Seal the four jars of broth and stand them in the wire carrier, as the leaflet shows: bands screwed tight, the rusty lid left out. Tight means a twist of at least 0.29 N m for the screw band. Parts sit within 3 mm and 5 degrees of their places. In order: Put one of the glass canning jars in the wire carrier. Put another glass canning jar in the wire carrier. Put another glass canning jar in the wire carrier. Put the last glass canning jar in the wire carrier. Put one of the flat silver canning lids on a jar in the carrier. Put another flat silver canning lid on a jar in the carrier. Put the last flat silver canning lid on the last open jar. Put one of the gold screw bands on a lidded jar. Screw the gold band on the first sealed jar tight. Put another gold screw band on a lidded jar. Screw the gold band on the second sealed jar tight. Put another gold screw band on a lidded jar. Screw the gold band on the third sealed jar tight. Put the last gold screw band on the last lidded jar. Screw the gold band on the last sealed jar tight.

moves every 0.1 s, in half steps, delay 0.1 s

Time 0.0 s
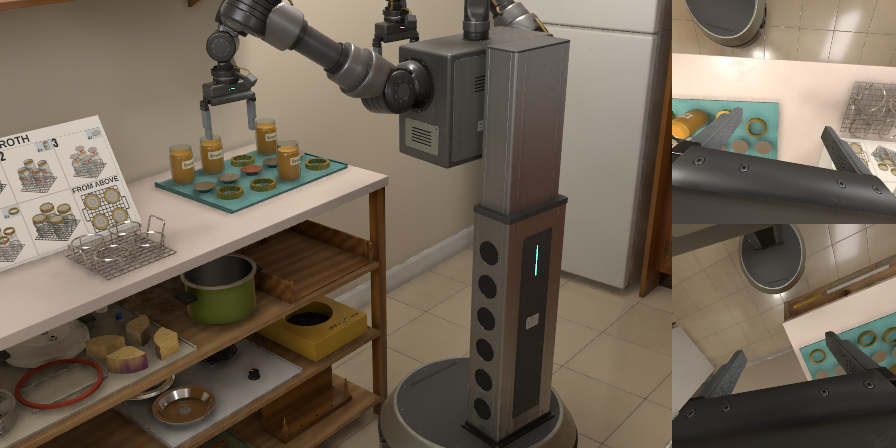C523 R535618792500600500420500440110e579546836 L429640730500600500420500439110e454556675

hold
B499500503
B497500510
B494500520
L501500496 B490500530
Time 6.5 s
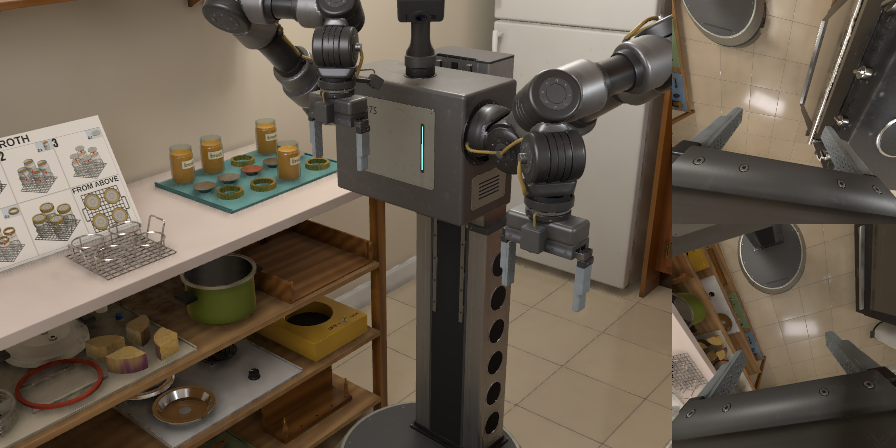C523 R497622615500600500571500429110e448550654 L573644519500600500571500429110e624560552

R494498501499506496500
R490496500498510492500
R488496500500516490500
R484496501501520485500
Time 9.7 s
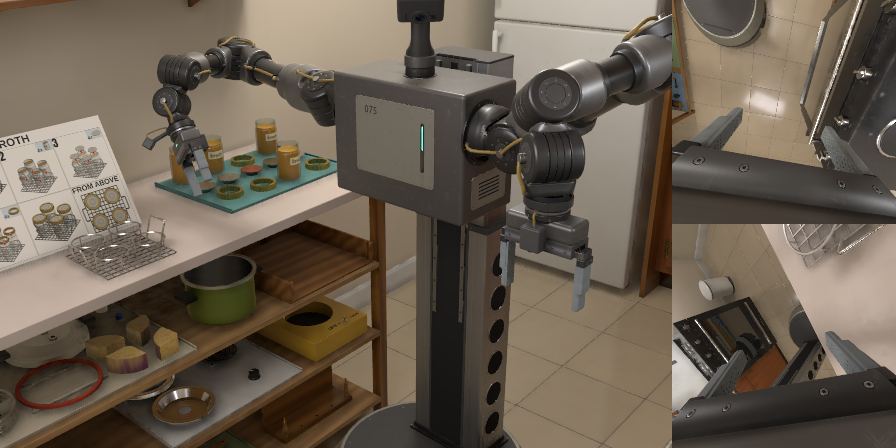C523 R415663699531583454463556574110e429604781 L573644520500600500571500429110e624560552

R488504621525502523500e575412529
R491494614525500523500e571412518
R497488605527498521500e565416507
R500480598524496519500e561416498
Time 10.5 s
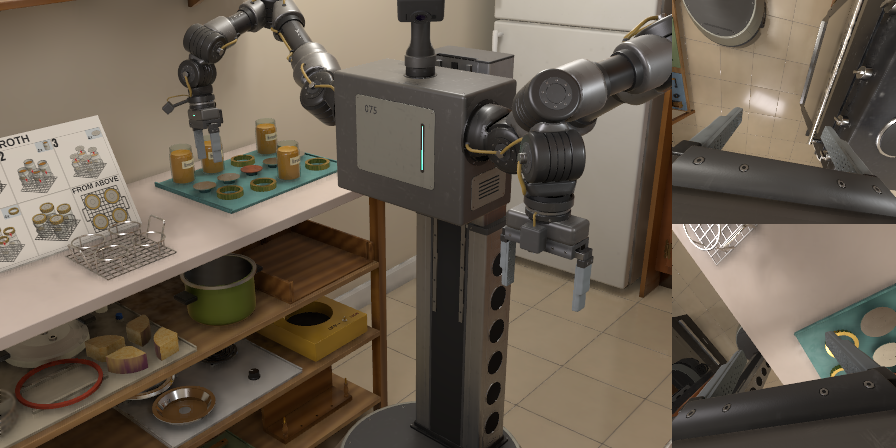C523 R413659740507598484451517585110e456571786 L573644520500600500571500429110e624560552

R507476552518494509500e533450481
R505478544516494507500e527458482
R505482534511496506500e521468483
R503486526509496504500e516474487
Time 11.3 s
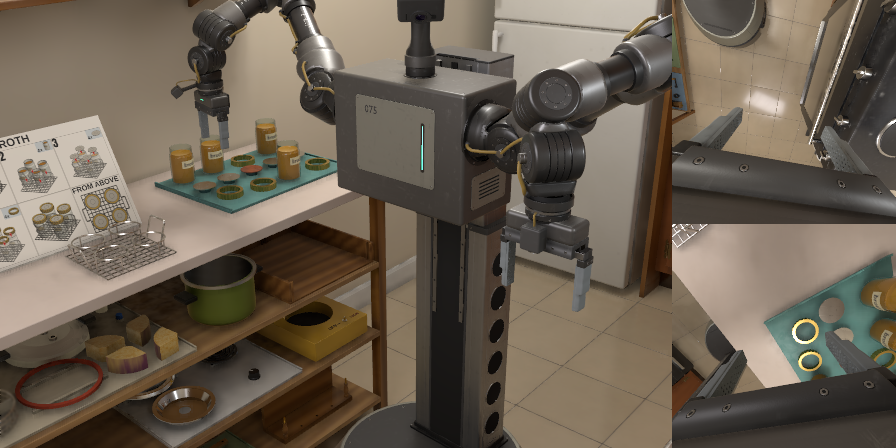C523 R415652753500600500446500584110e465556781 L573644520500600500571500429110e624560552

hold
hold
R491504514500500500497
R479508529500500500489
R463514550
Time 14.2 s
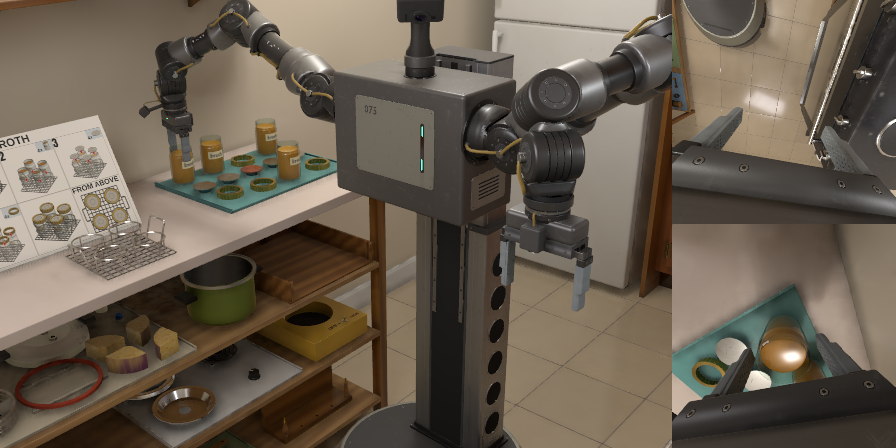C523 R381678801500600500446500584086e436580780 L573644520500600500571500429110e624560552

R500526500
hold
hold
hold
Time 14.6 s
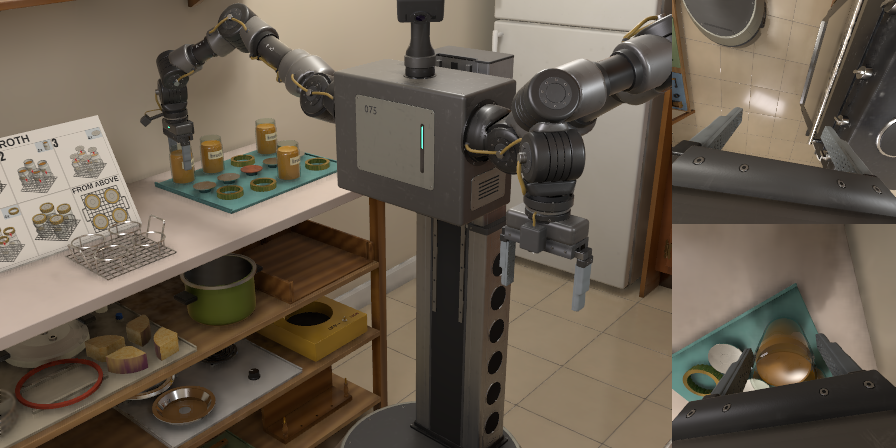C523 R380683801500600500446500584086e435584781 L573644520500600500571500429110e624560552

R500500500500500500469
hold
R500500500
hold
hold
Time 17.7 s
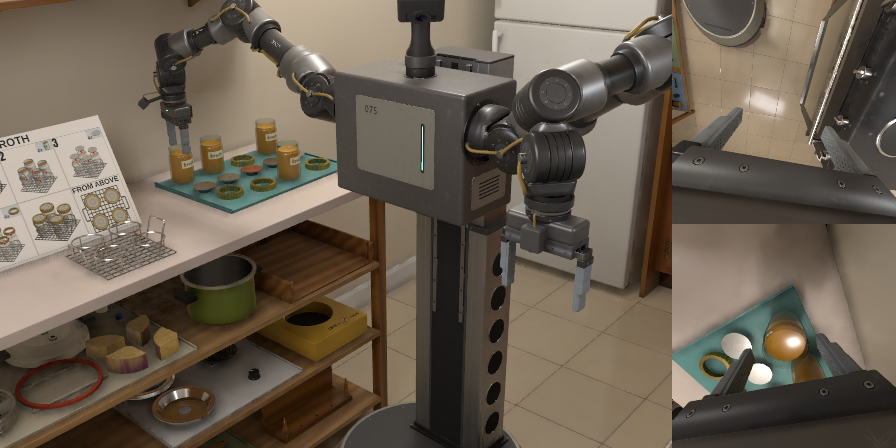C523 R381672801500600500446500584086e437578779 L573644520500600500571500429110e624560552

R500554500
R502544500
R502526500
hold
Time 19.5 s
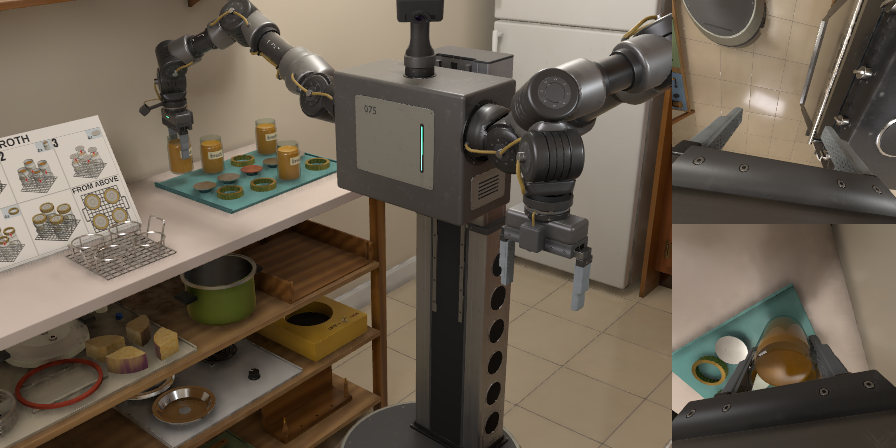C523 R381674802500600500446500584068e436580780 L572644520500600500571500429110e624560552

R500478500
R498490500
hold
hold
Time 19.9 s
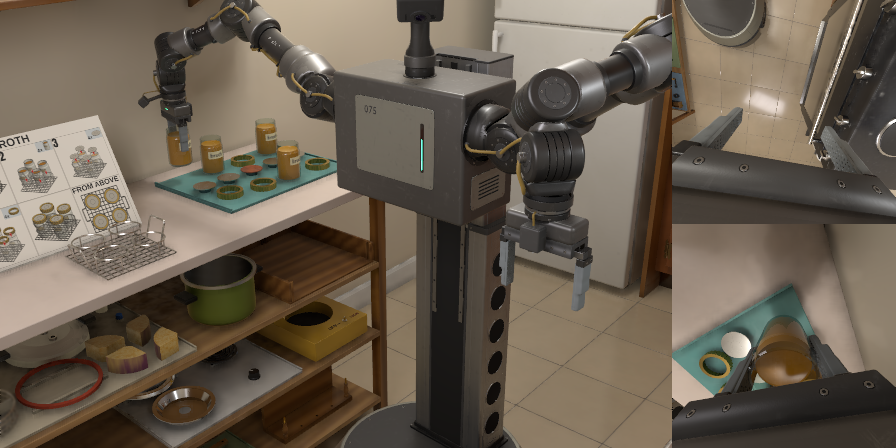C523 R380670802500600500446500584068e437577779 L572644520500600500571500429110e624560552

hold
hold
hold
R502496500
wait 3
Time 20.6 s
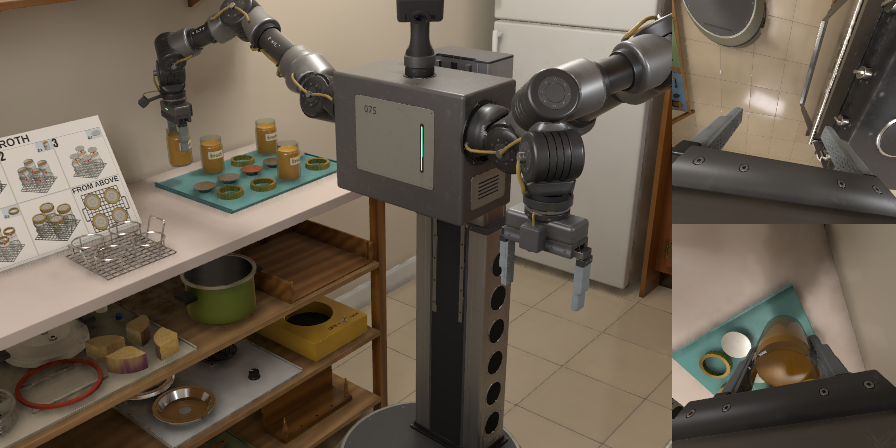C523 R381670802500600500446500584068e437577779 L572644520500600500571500429110e624560552

R498492482
R496488462
R493484434
R490480412
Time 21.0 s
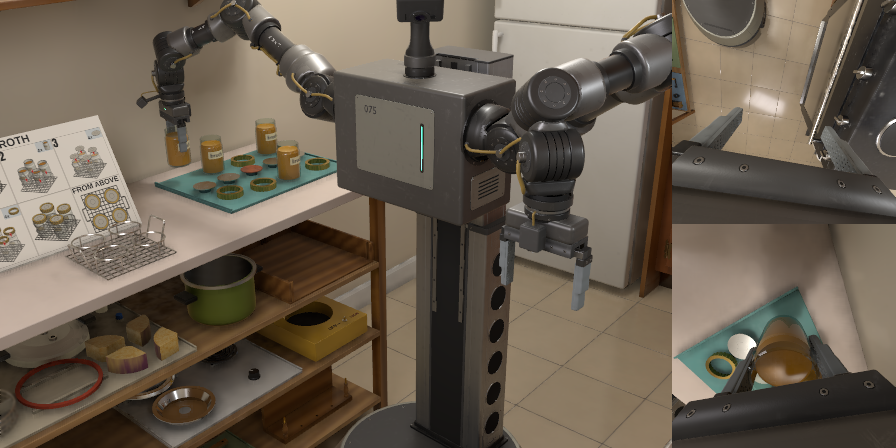C523 R380669797500600500446500584068e437575778 L572644520500600500571500429110e624560552

R487476398e498488490
R488474392e494490489
R488476390e489490484
R488478390
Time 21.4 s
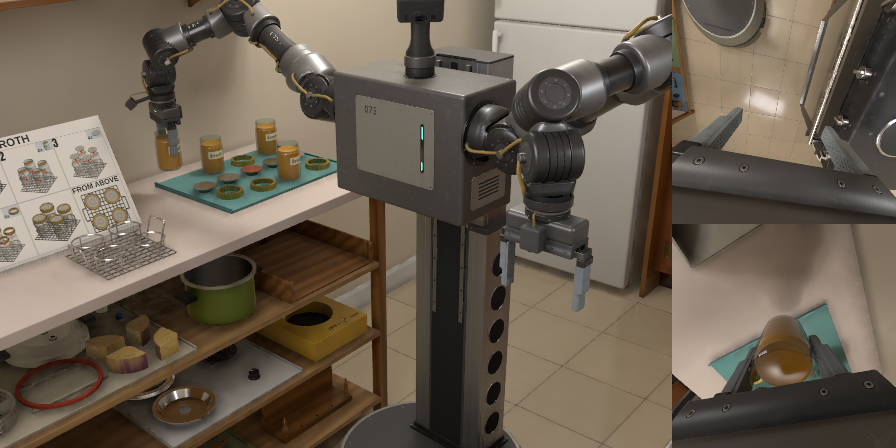C523 R377665777500600501446499584068e437573776 L573644520500600500571500429110e624560552

R488478392
R490478392
R488480390
R486484391
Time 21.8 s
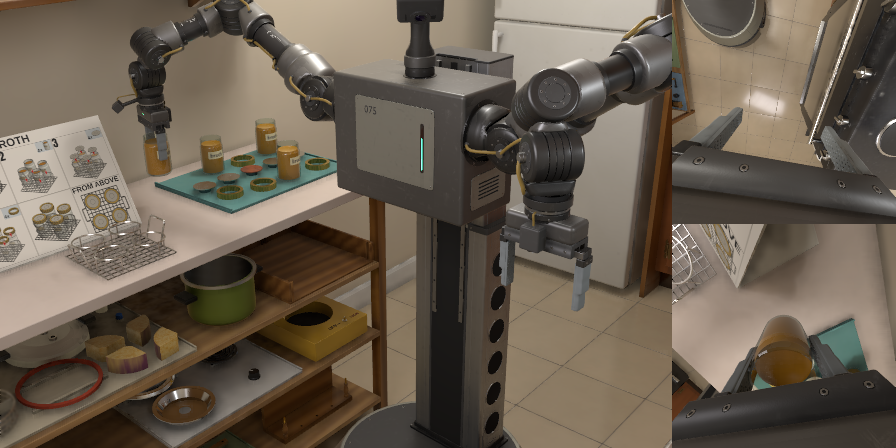C523 R375661755500600501446499584068e433571771 L573644520500600500571500429110e624560552

R477488390
R470494392
R460498396
R452500397
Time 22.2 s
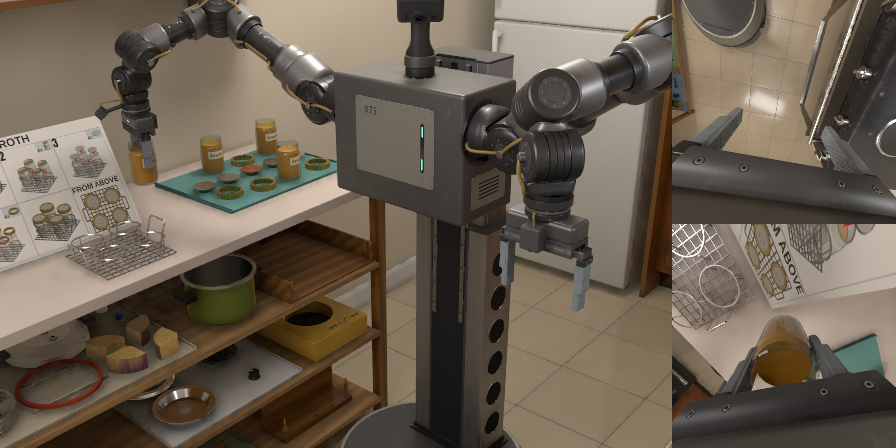C523 R370660733501600501446500584068e424570762 L573644520500600500571500429110e624560552

R447504403
R445508403
R447512409
R452512416
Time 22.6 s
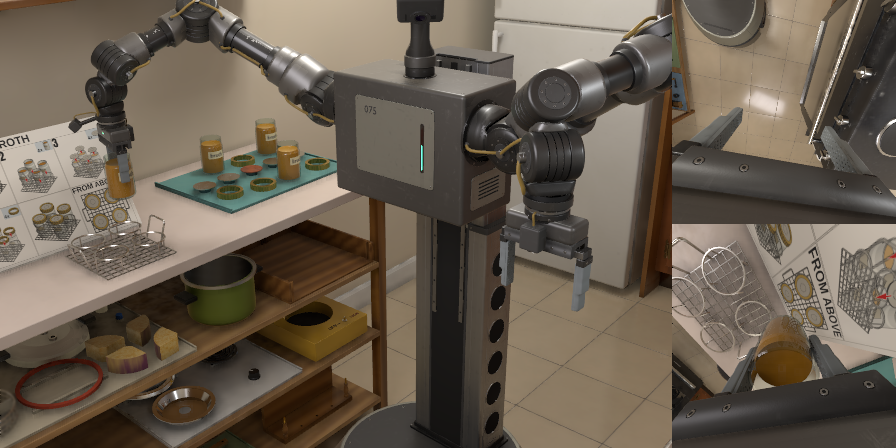C523 R360662714501600501446500584068e414570743 L572644520500600500571500429110e624560552

R462508436
R473502457
R485498479
hold
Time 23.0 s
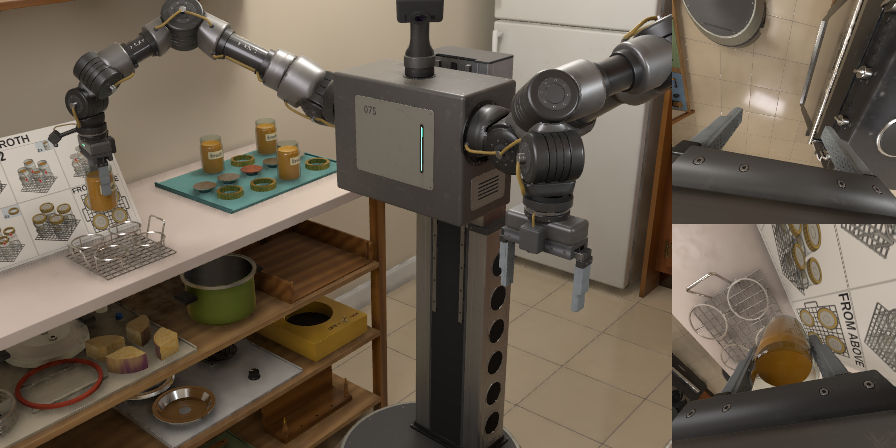C523 R353664702501600500446500584068e408572728 L572644519500600500571500429110e624560552

hold
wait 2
R500496500
hold
R498496502
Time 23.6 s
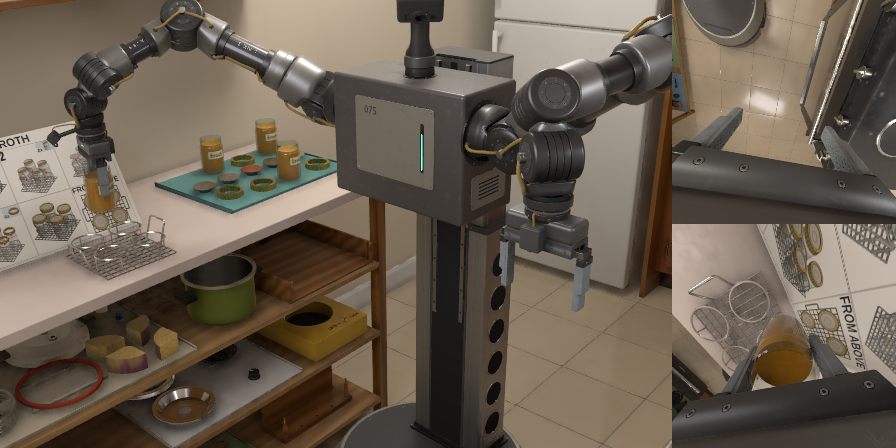C523 R352664702500600500446500584068e407572727 L572644520500600500571500429110e624560552

hold
hold
hold
R496504482
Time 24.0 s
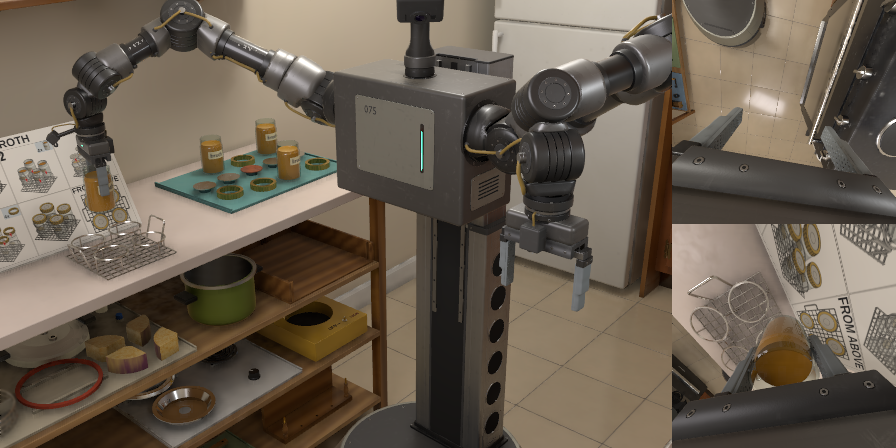C523 R352664702500600500446500584068e407572727 L572644520500600500571500429110e624560552

R492512463
R486520442
R484526432
R483530428
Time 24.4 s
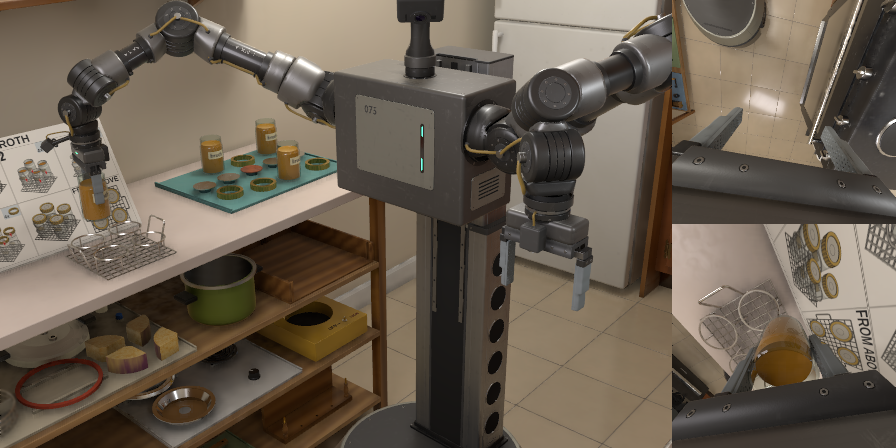C523 R350667694500600500446500584068e405574721 L573644520500600500571500429110e624560552

R487534435
R491540455
R495546475
R500548490
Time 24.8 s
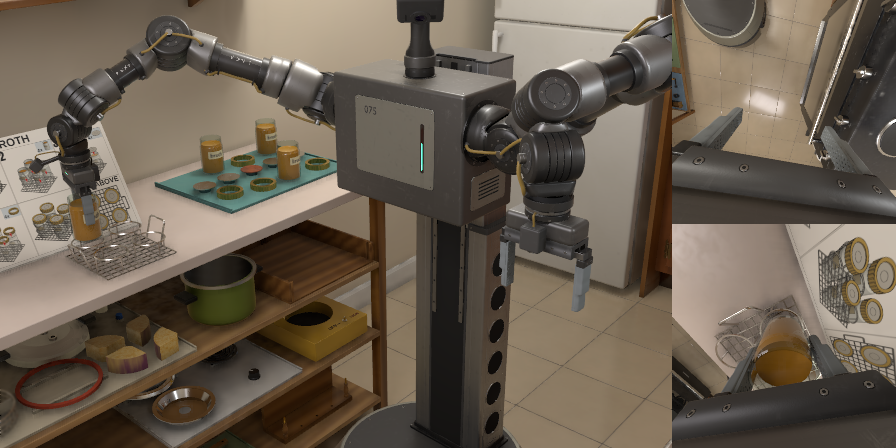C523 R347675682500600501446500584068e402580710 L573644519500600500571500429110e624560552

R500546498
R500534502
R502522500
hold
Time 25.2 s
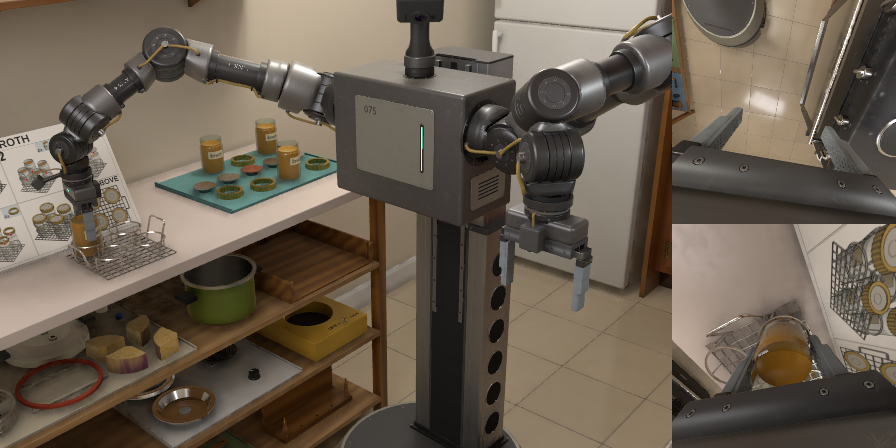C523 R347684682500600500446500584068e400586708 L572644520500600500571500429110e624560552

R502500500
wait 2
R500504502500500500514
R500502502500500500512
hold
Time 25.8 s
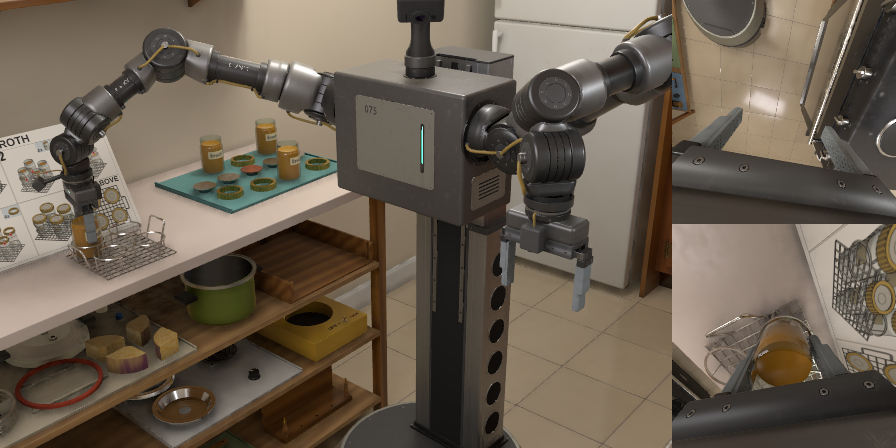C523 R347685681500600500446500584068e400586708 L573644520500600500571500429110e624560552

R498500500
hold
hold
R502496500
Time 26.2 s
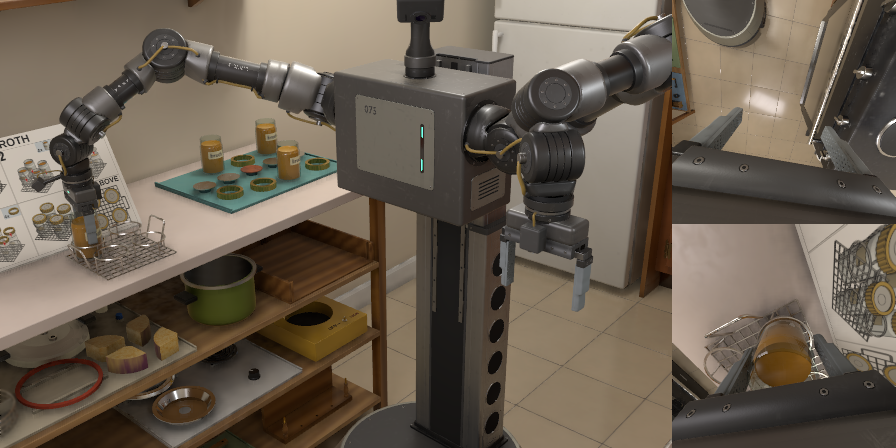C523 R347685681500600500446500584080e400586708 L573644520500600500571500429110e624560552

R502480500
R500460502
R500436500
R502424502
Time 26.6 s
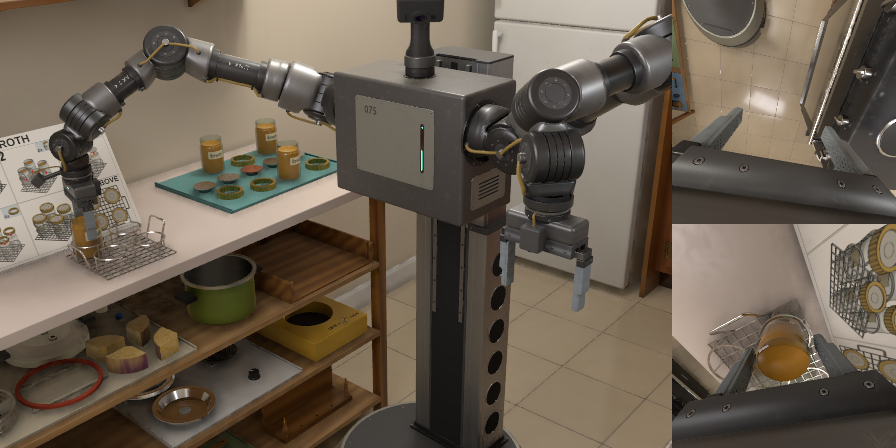C523 R347681682500600500446500584080e400584708 L572644520500600500571500429110e624560552

R507430515
R517452533500498500504e515468542
R527472564500500500500
R537480588
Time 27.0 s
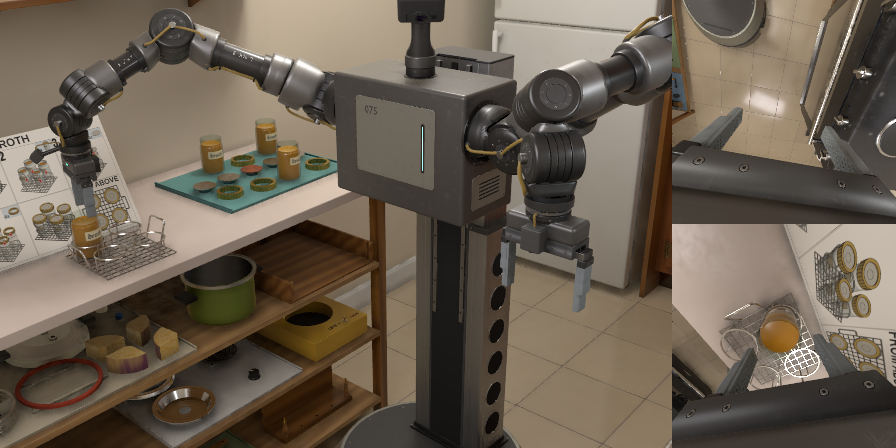C523 R349668684500600500446500584080e404576712 L573644519500600500571500429110e624560552

R545486607
R547488609
R547492609
R547494609
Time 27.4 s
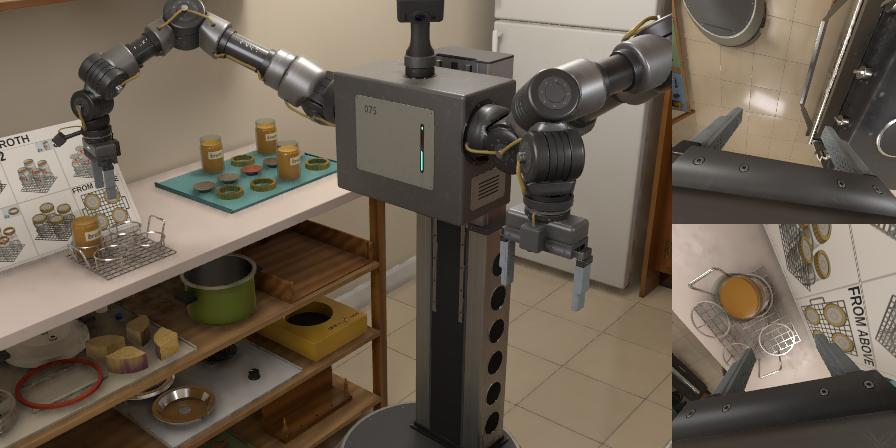C523 R357665704499600499446500584084e409571733 L573644520500600500571500429110e624560552

R545498609
R545498611502500500504
R544498614
R543496612
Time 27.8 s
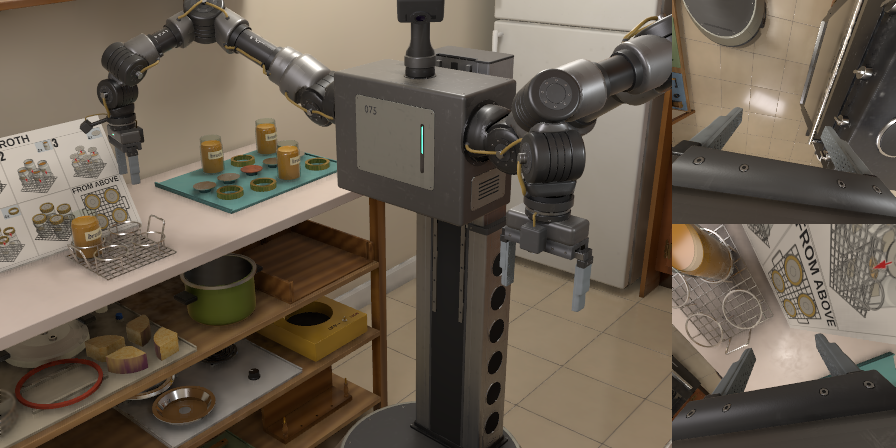C523 R366664725499600500446500584085e418572754 L573644520500600500571500429110e624560552

R543498612
R541500610
R539502612
R540502616
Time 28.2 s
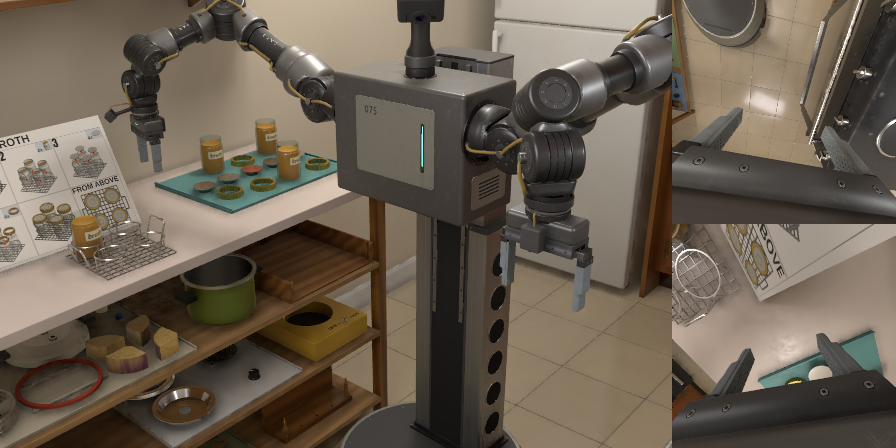C523 R374664747499600500445500584088e429573770 L573644520500600500571500429110e624560552

R540500614500500498503
R539500612
R537500613
R538500615502500502495
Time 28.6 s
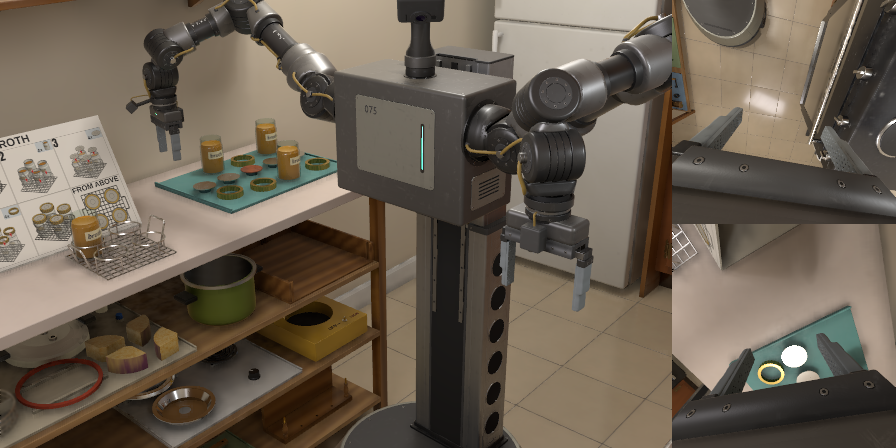C523 R382665770500600499445501584091e440571778 L573644520500600500571500429110e624560552

R538500615
R538500615
R536500613502500500505
R535500609e516510517
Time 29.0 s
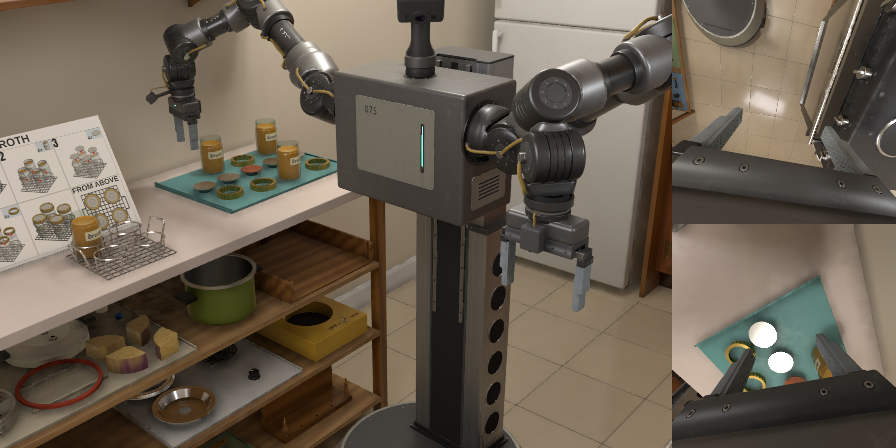C523 R390665793500600500445500584086e448570782 L573644520500600500571500429110e624560552

R534502607
R533502601
R527502582500500500500
R518500556
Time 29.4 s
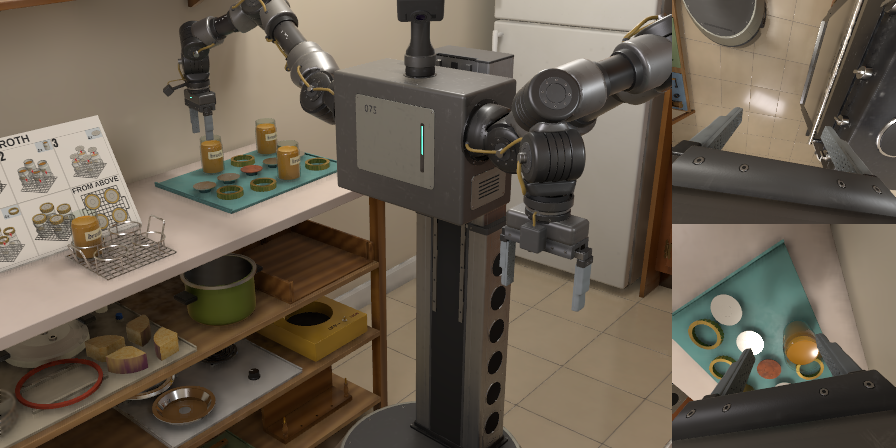C523 R397665814500600500445500584086e451572785 L573644520500600500571500429110e624560552

R508500527
R502500510
hold
hold
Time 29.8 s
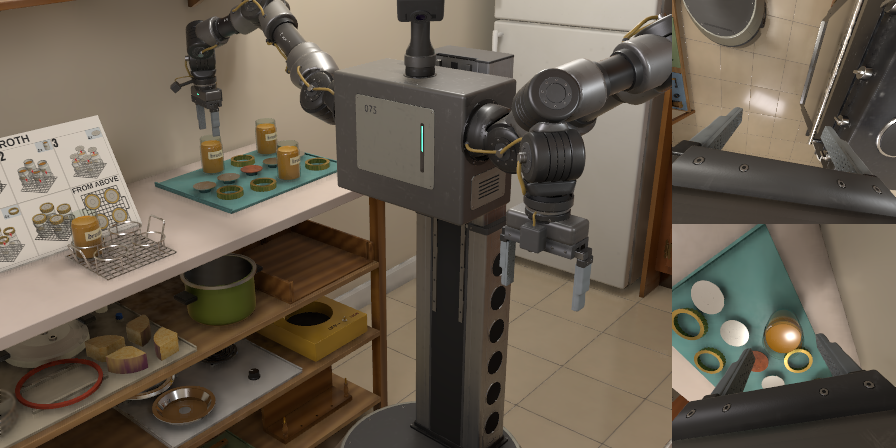C523 R399665821500600500445500584086e450573785 L573644520500600500571500429110e624560552

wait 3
R500500500
hold
hold
R502516498
R504530497
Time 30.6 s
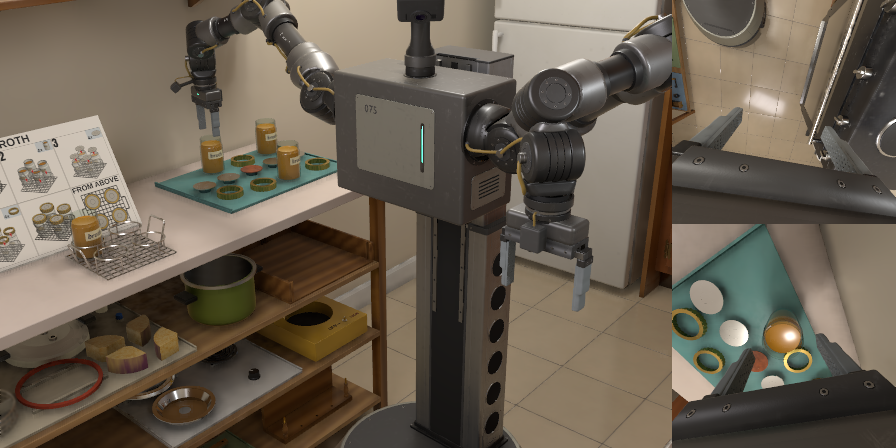C523 R399665822500600500445500584086e450573785 L573644520500600500571500429110e624560552

R504544497
R500552500
R500556500
R500552500
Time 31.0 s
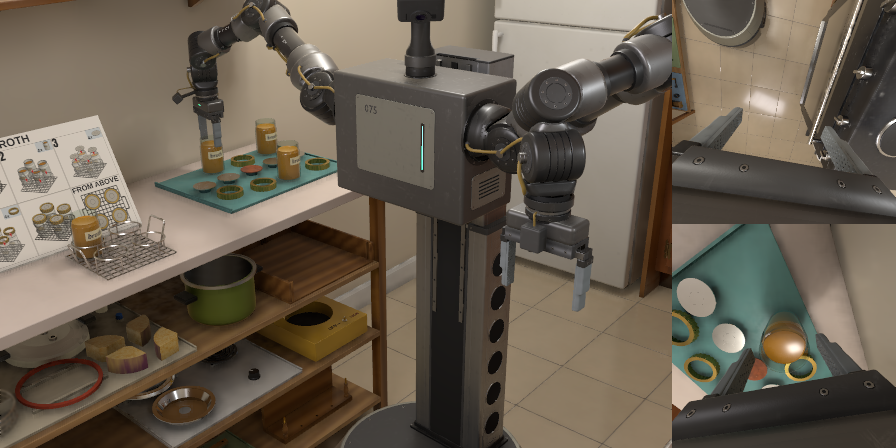C523 R400675821500600500445500584086e450578787 L573644520500600500571500429110e624560552

R502544498
R502534498
R500520500
R500508500
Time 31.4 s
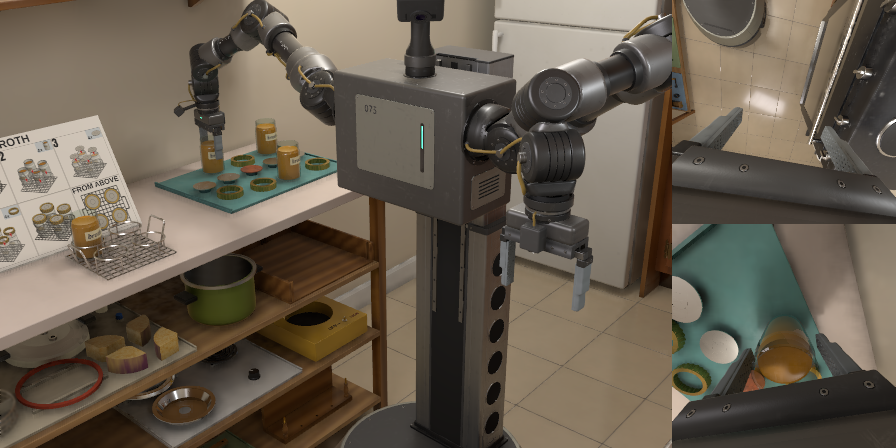C523 R400683821500600500445500584086e449583789 L573644520500600500571500429110e624560552

hold
R500498500500500500469
R500498500
hold
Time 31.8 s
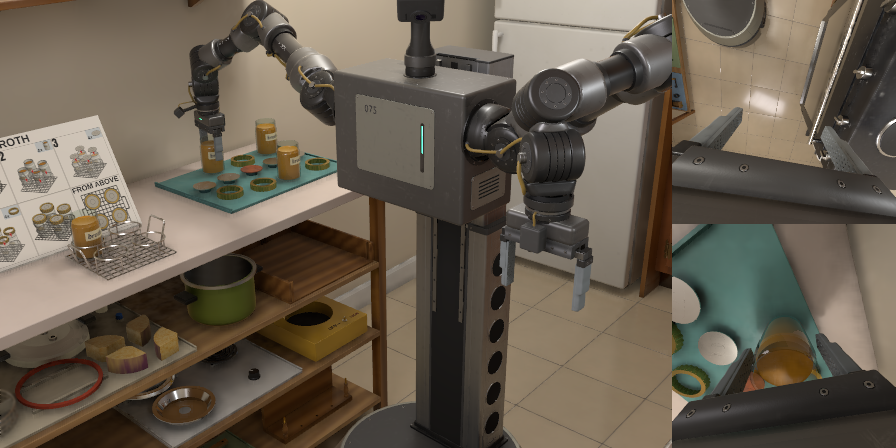C523 R400683821500600500445500584081e448584789 L573644520500600500571500429110e624560552

hold
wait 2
R500498500
R500486500
R500470500
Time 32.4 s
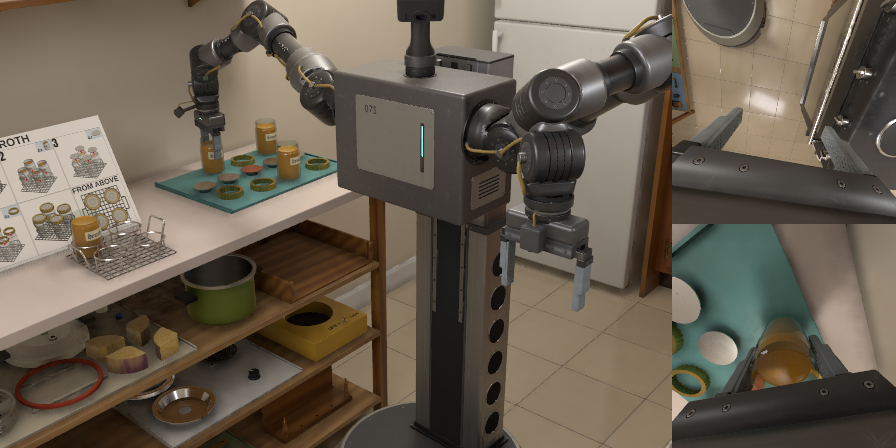C523 R400683821500600500445500584068e448584789 L573644520500600500571500429110e624560552

R502448500
R502434498
R502438500e508472490
R500456500
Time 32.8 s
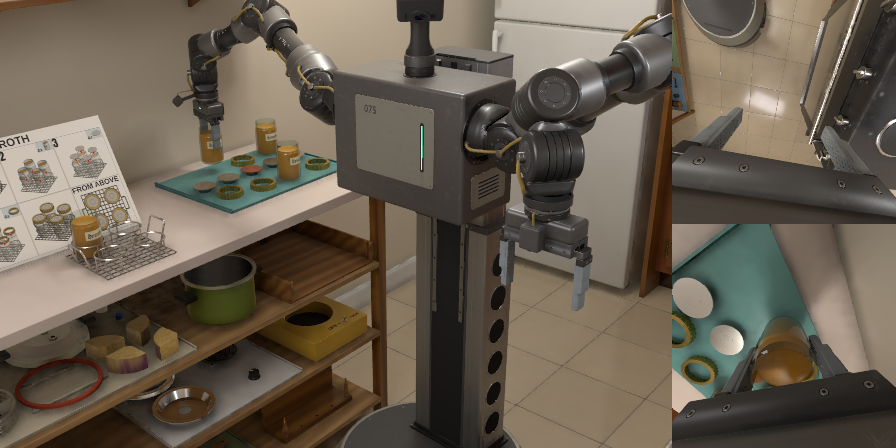C523 R400673821500600500445500584068e450578788 L573644520500600500571500429110e624560552

R500478500
hold
hold
hold
